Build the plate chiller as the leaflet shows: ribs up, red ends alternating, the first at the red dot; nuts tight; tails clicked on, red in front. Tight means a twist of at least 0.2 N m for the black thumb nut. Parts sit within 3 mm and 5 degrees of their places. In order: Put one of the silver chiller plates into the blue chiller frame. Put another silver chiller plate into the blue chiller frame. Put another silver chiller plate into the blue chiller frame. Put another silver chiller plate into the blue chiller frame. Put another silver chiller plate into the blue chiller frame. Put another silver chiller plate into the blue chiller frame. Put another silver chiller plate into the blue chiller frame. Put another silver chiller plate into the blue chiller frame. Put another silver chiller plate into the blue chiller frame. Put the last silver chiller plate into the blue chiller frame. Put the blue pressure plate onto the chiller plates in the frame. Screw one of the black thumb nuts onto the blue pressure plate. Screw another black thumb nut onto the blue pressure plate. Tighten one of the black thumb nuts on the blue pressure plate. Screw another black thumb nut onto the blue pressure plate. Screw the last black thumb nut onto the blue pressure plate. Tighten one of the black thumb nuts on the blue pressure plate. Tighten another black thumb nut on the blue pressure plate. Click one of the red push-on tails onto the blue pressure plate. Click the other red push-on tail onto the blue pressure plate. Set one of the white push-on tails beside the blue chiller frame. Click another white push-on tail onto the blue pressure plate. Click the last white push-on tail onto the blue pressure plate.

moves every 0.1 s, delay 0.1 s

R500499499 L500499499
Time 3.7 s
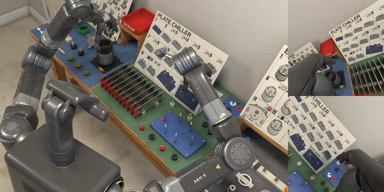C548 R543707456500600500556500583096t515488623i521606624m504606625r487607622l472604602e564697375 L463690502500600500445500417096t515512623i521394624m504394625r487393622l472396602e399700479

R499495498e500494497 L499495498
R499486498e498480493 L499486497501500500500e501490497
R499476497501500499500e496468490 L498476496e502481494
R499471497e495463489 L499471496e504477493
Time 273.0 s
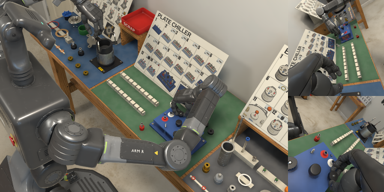C548 R538753459500600500415500553017t514529624i524562625m506560625r490540563l479540556e522719385 L446707531500600500413500549014t515468624i524439626m506439625r490460566l478460559e354685545

R500498498500514500500t504524492i498488496r500500497l500500498
R499498498501516500500t504525491i498487496m499487494l500500498
R499499499501517499500r500501497l500501498
R499499499500517499500t505526490r500501497l500501498
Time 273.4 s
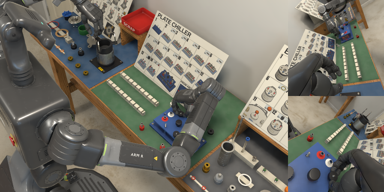C548 R538753459500600500428500569016t513529624i524561625m507560625r490540560l479540554e521721379 L446707531500600499413500549014t515468624i524439626m506439625r490460566l478460559e354685545

R500499499500518500500t506528489i498487495m498486493l500501498
R500499499500520500500t507528489r500501498l500501498
R500499498500520500500t508530488i497486494m499485492
R499498499500520500500t508530488i497485494r500501499
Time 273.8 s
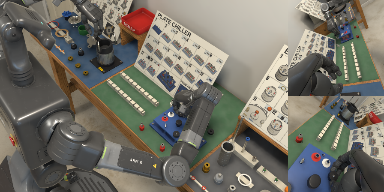C548 R539754459500600500449500586015t512530623i525561625m505558625r490541557l478541551e520723373 L446707531500600500413500549014t515468624i524439626m506439625r490460566l478460559e354685545

R499498499501520500500r500502499
R499499498501520500500i497484494
R498499498500520500500t509530488
R498498499500520500500e498499487
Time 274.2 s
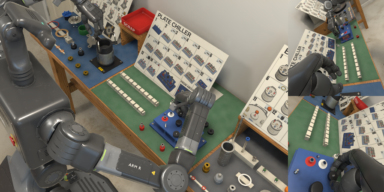C548 R539754459500600501475499597014t512531624i525561625m506558625r490543556l478542551e518725367 L446707531500600500413500549014t515468624i524439626m506439625r490460566l478460559e354685545

R498498499500520500500
R498499499500520500500
R498499499500520500500
R498499499500520500500
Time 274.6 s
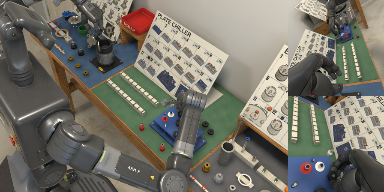C548 R539754458500600500504500600014t512531624i525561625m506558625r490543556l478542551e517725362 L446707531500600500413500549014t515468624i524439626m506439625r490460566l478460559e354685545

R498498500500520500500
R498498500500520500500t510530487i496483493
R498499500500520500500
R498499500500521500500
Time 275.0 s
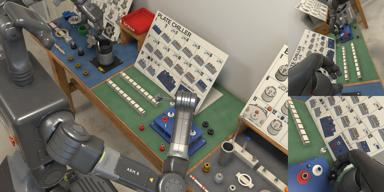C548 R539753458500600501532499595014t512531624i525561625m506558625r490543556l478542551e516726361 L446707531500600500413500549014t515468624i524439626m506439625r490460566l478460559e354685545

R498499500500520500500
R498498500500520500500
R498499500500520500500t511530487i495483493m499487494
R498499500500519500500
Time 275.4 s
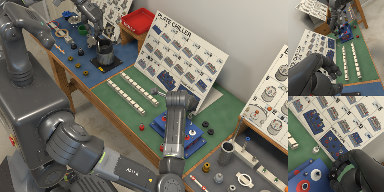C548 R539753458500600501558499582014t513531624i525561625m507558624r490543556l478542551e515729363 L446707531500600500413500549014t515468624i524439626m506439625r490460566l478460559e354685545

R498499500499513500500
hold
R498499501
hold
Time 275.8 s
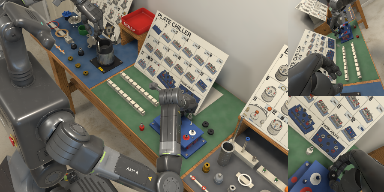C548 R539754458500600500569500572015t513531624i524562625m506558625r490543556l478542551e515730365 L446707531500600500413500549014t515468624i524439626m506439625r490460566l478460559e354685545

R499499499500500500500
hold
hold
hold
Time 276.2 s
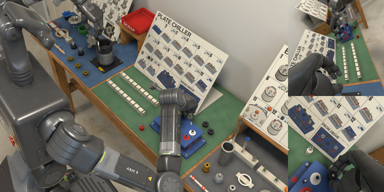C548 R539753458500600501569500572015t514530624i523563625m506558625r490543556l478542551e515730365 L446707531500600500413500549014t515468624i524439626m506439625r490460566l478460559e354685545

R499499500t509526490i497484494m499490495
Rt504511497i499493498m500496498
Rt500499500i500501500m500501500
Rt500499500i500501500
Rt500499500i500502500m500501500
Rt501499500i500502500m500502500
Rt501496500i500504500m500505500
Rt502493500i500507500m500512500r500499502l500499501
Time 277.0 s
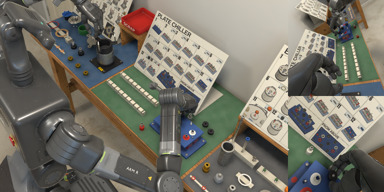C548 R539754458500600500569500572021t513528624i524565625m506561625r490543556l478542551e515730365 L446707531500600500413500549014t515468624i524439626m506439625r490460566l478460559e354685545

Ri500505500m500513500r500498506l501498505
Rt501497500m500507500r500498504l500498504
Rm500501500r500498507l501498504
Rt500501500l501498503
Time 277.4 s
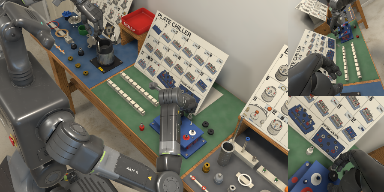C548 R539754458500600500569500572035t515522624i524571625m506573625r490541560l478540555e515730365 L446707531500600500413500549014t515468624i524439626m506439625r490460566l478460559e354685545

Rr500500504l501499503
Rr500500502
R500498499
R499488499500498500500r500500501l500501501
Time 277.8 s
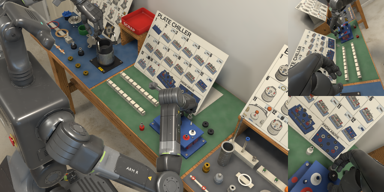C548 R539753458500600500569500572034t515522624i524571625m506571625r490540565l479538558e515730365 L446707531500600500413500549014t515468624i524439626m506439625r490460566l478460559e354685545

R498476499500496500500
R497476495500491500500
R496486490500485500500l500500501
R496494486500481500500
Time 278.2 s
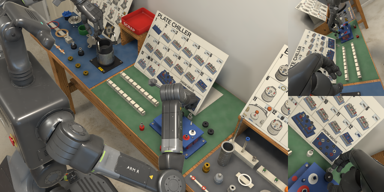C548 R538746456500600500560500580034t515523624i524571625m506571625r490540566l479539559e517726363 L446707531500600500413500549014t515468624i524439626m506439625r490460566l478460559e354685545

R497495486500479500500
R497495487500479500500
R497495487501480500500
R497496487501480501500
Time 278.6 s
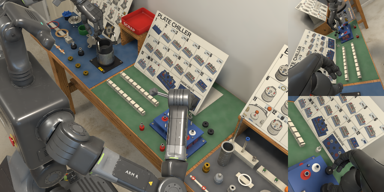C548 R536744451501600500533500594034t515523624i524571625m506571625r490540566l479539559e517723356 L446707531500600500413500549014t515468624i524439626m506439625r490460566l478460559e354685545

R497497487500480501500
R497497488500480500500
R497497488500480500500
R496498488500480500500
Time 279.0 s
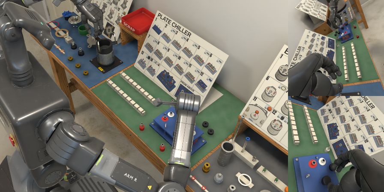C548 R535743446500600500505500600034t515523624i524571625m506571625r490540566l479539559e517720351 L446707531500600500413500549014t515468624i524439626m506439625r490460566l478460559e354685545

R497498488500480500500
R497499487500480500500
R497500487500479500500
R497502487500480500500
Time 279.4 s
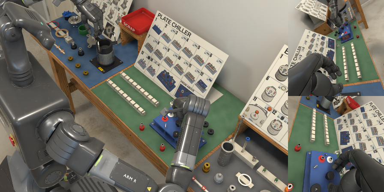C548 R534743441500600501476500597034t515523624i524571625m506571625r490540566l479539559e517719350 L446707531500600500413500549014t515468624i524439626m506439625r490460566l478460559e354685545

R497503487500480500500
R497504487499480500500
R496506488499480500500
R496509489500481501500
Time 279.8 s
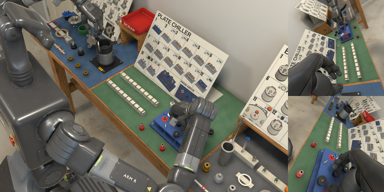C548 R533745436500600500449500586034t515523624i524571625m506571625r490540566l479539559e517719351 L446707531500600500413500549014t515468624i524439626m506439625r490460566l478460559e354685545

R497512490500484501500
R498512493500489500500
R499510496
R499508498
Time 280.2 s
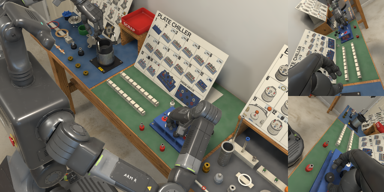C548 R532750433500600500435499576034t515523624i524571625m506571625r490540566l479539559e516721351 L446707531500600500413500549014t515468624i524439626m506439625r490460566l478460559e354685545

R499507499
R500505499500500500500
R500503500
hold
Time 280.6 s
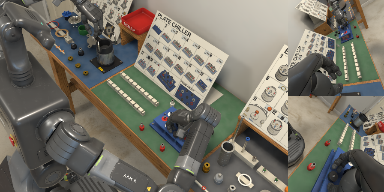C548 R532753433500600500435499576034t515523624i524571625m506571625r490540566l479539559e516722351 L446707531500600500413500549014t515468624i524439626m506439625r490460566l478460559e354685545

hold
hold
R496499497t500503500i500497500m500497500
R493500494t501507499i500496499r500500499l500500499
R491500492t500501500i500498500m500499500r499500500l501500500
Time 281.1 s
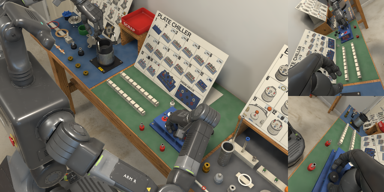C548 R531753432500600500435500576029t515525624i524569625m506569625r490540566l479539559e515722350 L446707531500600500413500549014t515468624i524439626m506439625r490460566l478460559e354685545

R492499491499499500500t500505499i500497499m500498499
R497499489t501513497i499493499m500493498r500500498l500501498
R504499489500500500500t500501500i500499500m500499500r500500501l500501500
R516499503t500506499i499497500m500497500r500500498l500500499
